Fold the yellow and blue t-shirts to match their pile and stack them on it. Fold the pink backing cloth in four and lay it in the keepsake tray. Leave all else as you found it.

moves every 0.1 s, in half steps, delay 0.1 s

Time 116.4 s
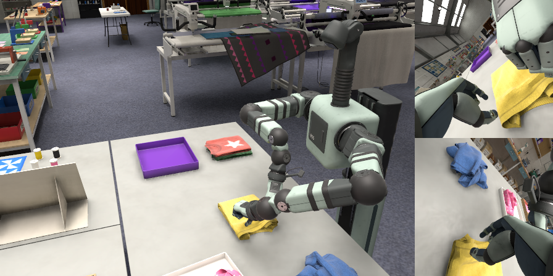C526 R556702514495598517469515406015t513520604i513559605m505536562r492534555e543637588 L527701501492596525557525422015t512480604i513441605m506464562r492466556e602630443

hold
hold
R492494520496512501500e493488515 L493492515494504498500
R483488536494524500500e490474526 L486486525490508497500
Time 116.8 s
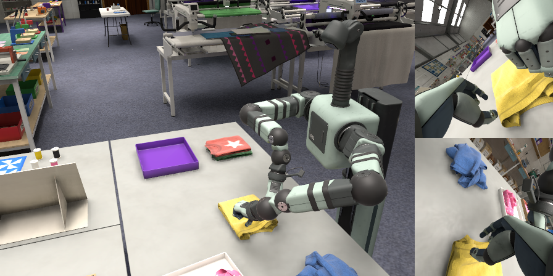C526 R556702514495598517470515406015t513520604i513559605m505536562r492534555e543637588 L527701500492596525557525422015t512480604i513441605m506464562r492466556e602630443

R478486544494530500500e492466527 L481484528490508499500
R479488542494530500500e495464524 L484486526490508499500
R482488538493530502500e497460522 L486488525490508499500
R484490539493528502500e500460521 L488490526490508499500
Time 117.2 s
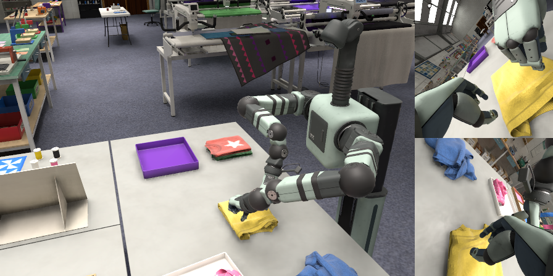C526 R552700522498599513451510413015t513520604i513559605m505536562r492534555e541630594 L524699505495598519553518417015t512480604i513441605m506464562r492466556e594626446

R484490539494528500500e504458516 L487490528490508499500
R484492539494530500500e504464514 L487492529490508497500
R484492537494530500500e503474511 L487492528490508497500
R486494533494530500500e504476507 L488492526490508499500
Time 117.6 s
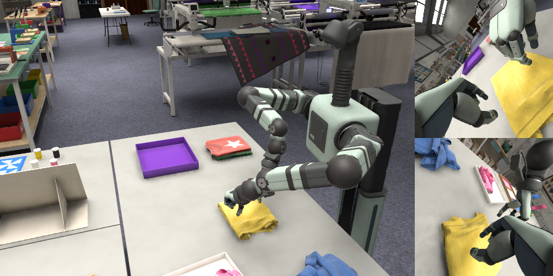C526 R548698530500600508433506426015t513520604i513559605m505536562r492534555e542621598 L521697511497599511548511413015t512480604i513441605m506464562r492466556e587622451

R488496532494528500500e508470502 L490494526490508499500
R490496533493528502500e511466499 L489496528490508499500
R491496531493530502500e515462492 L491496531492508500500
R493498529494530500500t500498500i500501500e516466488 L493496531492508500500t500501500i500499500
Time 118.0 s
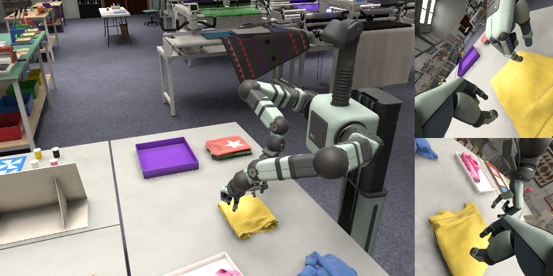C526 R545698536500600503418502442015t513520604i513559605m505536562r492534555e543614599 L518696516499600504542504409015t512480604i513441605m506464562r492466556e580619457

R494498527496532501500e518468481 L493498529494508500500
R494500527499532502500i500502500e523468472 L493502531498508499500i500499500
R494502527500534500500t500498500i500502500e526470468 L494504532500508500500t500502500i500498500
R496502528500534500500e526474470 L496504534500508500500
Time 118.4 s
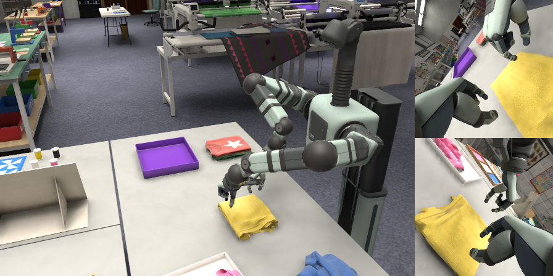C526 R543698542500600499407500463017t512519604i513560605m505536562r492534555e548607594 L515696522500600500536500407016t512481604i513441605m506464562r492466556e575618463

R496504528500534500500t500498500i500502500e526478470 L497506539500508500500t500503500i500497500
R496506528500534500500e524482470 L495508538500506500500t500501500i500499500
R494508525500534500500t500498500i500502500 L495508538500506500500t500502500i500498500
R496510526500534500500 L493510536500508500500
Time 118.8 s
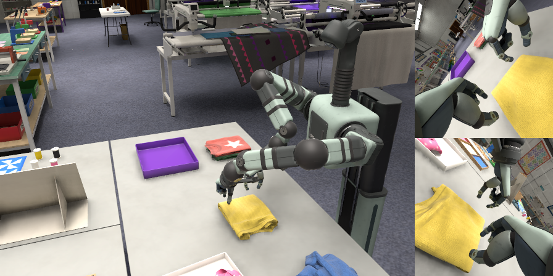C526 R541699548500600499401500489020t512517604i513562605m505536562r492534555e554601588 L514698530500600500531500405020t512483604i513438605m506464562r492466556e570619468

R499512525500534500500t501497500i500502500 L494510534499508502500t500503500i500497500
R499514523500534500500t501498500e509508478 L496510534499508502500t501501500i500499500
R500514521500534500500t500497500i500503500 L498512533500508500500t501503500i500497500
R500512519500534500500t500499500i500501500 L499512529500506500500t500502500i500499500
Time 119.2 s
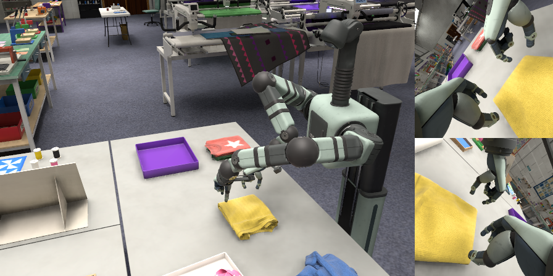C526 R540702553500600499401500515023t513514604i513564605m505536562r492534555e555603583 L512700537500600500525500403023t512485604i513436605m506464562r492466556e566620474

R499514516500534500500t500497500i500503500 L499512525500506500500t500503500i500497500
R500516513500534500500t500499500i500501500e505514478 L498512520500508500500t500501500i500499500
R501514509500534500500t500497500i500503500 L502514515500508500500t500503500i500497500
R502514507500532500500e496526486 L501514509499506502500
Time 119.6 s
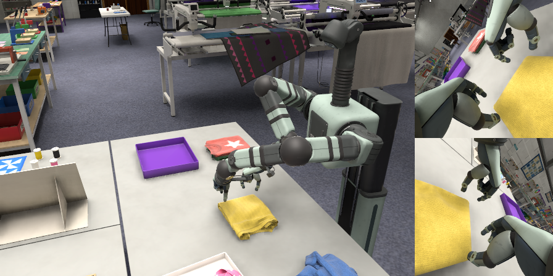C526 R540705556500600499408501540027t513512604i513567605m505536562r492534555e556605579 L512703542500600500520500402026t513488604i513433605m506464562r492466556e563622479

R503518505500520500500e490530493 L503518505
R501520502 L501522502500502500500
R499524504 L502526501
R499526502e488530498 L502526501
